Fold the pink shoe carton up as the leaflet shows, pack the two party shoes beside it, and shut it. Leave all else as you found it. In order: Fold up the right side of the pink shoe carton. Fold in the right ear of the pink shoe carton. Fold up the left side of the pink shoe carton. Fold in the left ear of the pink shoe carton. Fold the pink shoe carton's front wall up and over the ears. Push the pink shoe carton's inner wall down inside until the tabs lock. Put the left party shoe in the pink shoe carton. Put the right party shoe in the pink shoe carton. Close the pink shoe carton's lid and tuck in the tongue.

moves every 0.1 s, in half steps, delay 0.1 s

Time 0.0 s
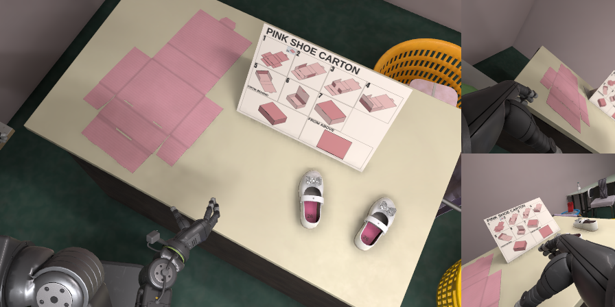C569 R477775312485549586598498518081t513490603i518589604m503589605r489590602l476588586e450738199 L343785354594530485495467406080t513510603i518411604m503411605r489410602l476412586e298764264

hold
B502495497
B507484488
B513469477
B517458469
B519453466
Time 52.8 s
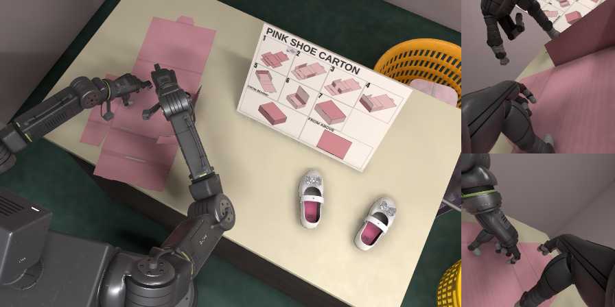C569 R449795408490596526469472591081t513489603i520587605m505590606r492534555l482533550e487779307 L428816412522596515419526447038t513496596i513426597m505463562r492466556l482467550e347771343

R506566531499510497500e486490517 L392468501505536489500t500500499
R506576519 L382478498505536489500
R506574512 L385486501504536488500
R505568506500502500500 L396498499504536488500
R503552502 L425520496502528490500
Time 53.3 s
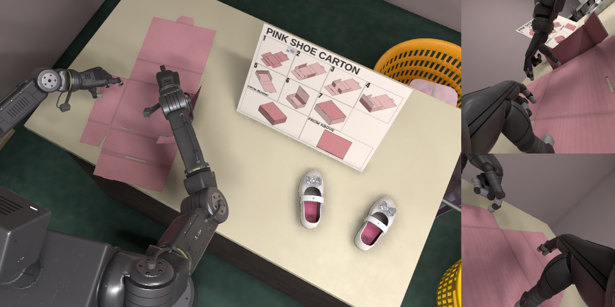C569 R450810414493596526475473593081t513489603i520587605m505590605r492534555l482533550e483778310 L406810413533594511411534470038t513496595i513426597m505463562r492466556l482467550e332768341

R503536499 L454542492
R501526498 L481546492
R502520497 L497536493
R502520497
L503508499
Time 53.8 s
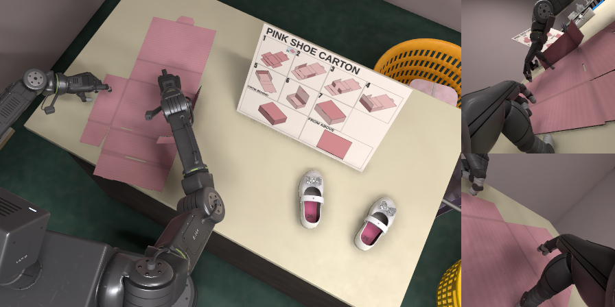C569 R450815415493597525475474593081t512489603i520587605m505590605r492534555l482533550e481778310 L398817411537592508410538479038t513496595i513426597m505463562r492466556l482467550e332771339

R504520498 Lt500500501
L503504499
hold
hold
Rt502500500 L512504496
L521504495t500502502
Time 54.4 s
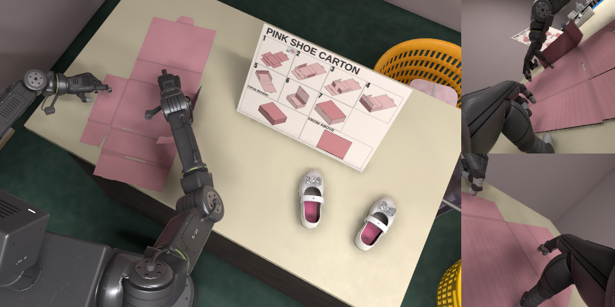C569 R450815415494597524475475594081t512490603i520587605m505590605r492534555l482533550e480777311 L398817411537593508410538479037t513495595i513426597m505463562r492466556l482467550e333771339

L526504494
L525504493
L519504494
L513502495t502500501
L511500495
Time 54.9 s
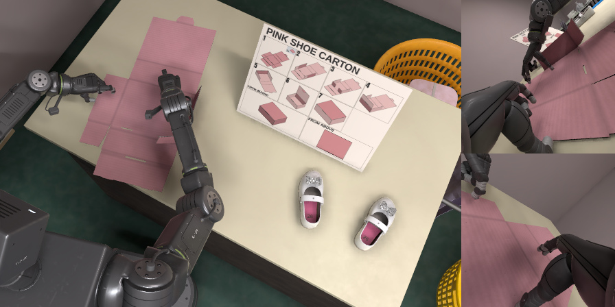C569 R450815415494597524475475594081t512489603i520588605m505590605r492534555l482533550e481777311 L401817411536593509410537479040t510497596i513426597m505463562r492466556l482467550e333771339

L511498498t505499501
L509492497t505498500
R503520495504500501500 L509486497t506497500
Rt503501501 L511480495t506496499
L512474496t506495499
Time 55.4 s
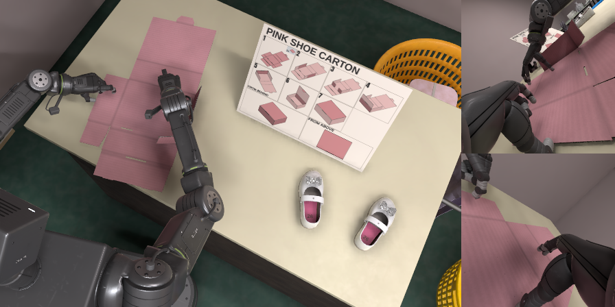C569 R450815415494597524475476594081t512488603i520588605m505590605r492534555l482533550e481777311 L402816411536593508410537479041t510499597i513426597m505463562r492466556l482467550e333771339

R503518495 L515472496
Rt505504502 L515470496500500500500t504495499
R502516497t506504502 L521468495t503495498
Rt507505502 L525464493t503494498
L531464490
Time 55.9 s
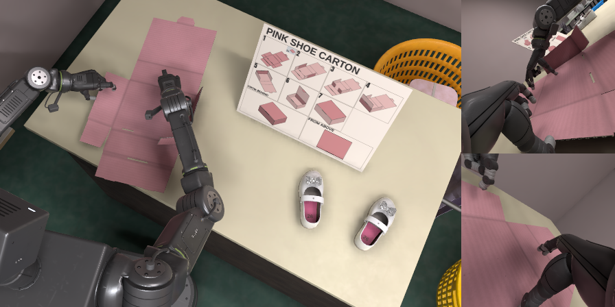C569 R450816415494597523475476594081t510487602i520588605m505590605r492534555l482533550e481777311 L404810410536593509410537479040t514497596i513426597m505463562r492466556l482467550e331769340

Rt508506503 L536464491
Rt508507503 L543466491499494497500t502496499
L548470490499488497500
Rt508507503 L553478490499480497500e498492506
Rt509508503 L556488490500474500500t500498501e499494504
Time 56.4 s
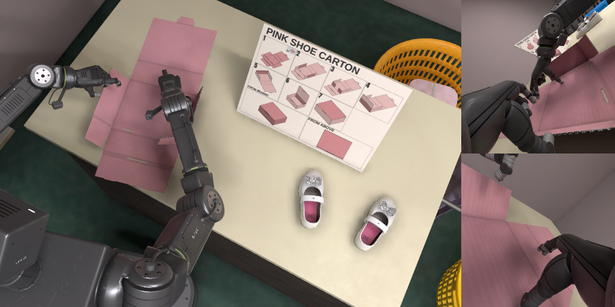C569 R450816415494597524474476594081t511487602i520588605m505590605r492534555l482533550e481777311 L411802408536593510410537476036t515493594i513426597m505463562r492466556l482467550e331767341

L560502491501466498500t500499501e504500501
L566512490502460497500e515514496
Rt508509503 L567524488502456494500t500500501
L568534486503458495500t500500501
L562550487502462497500t500501501
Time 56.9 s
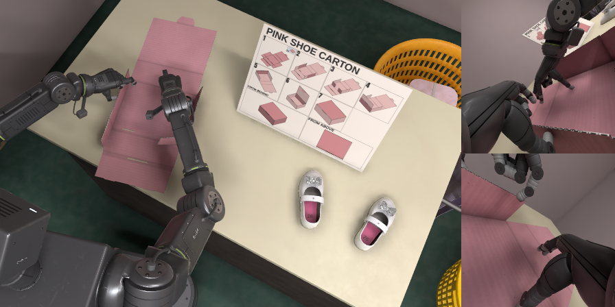C569 R451816415494597523474476594081t512488602i520588605m505590605r492534555l482533550e481777311 L422803407533593518419538456036t514494595i513426597m505463562r492466556l482467550e333768341

Rt509510503 L551562489501466498500t500501501
L533556494501474498500
L517544497
Rt509510503
Rt511509503 L507528505t506502503
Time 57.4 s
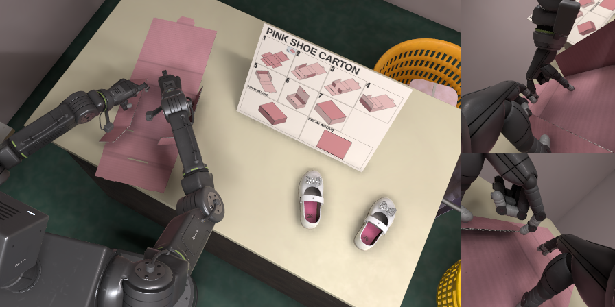C569 R450816414494597524474476593081t511489603i520588605m505590605r492534555l482533550e481777311 L430810405529592526431539439036t508494594i513426597m505463562r492466556l482467550e342778336

L494500505502510497500t507503504
Rt512509503 L477472508503526495500t508504505
Rt512509503 L448458512503538495500t508504505
L420454510502542494500t506504503
Rt509511503 L405468483502540494500
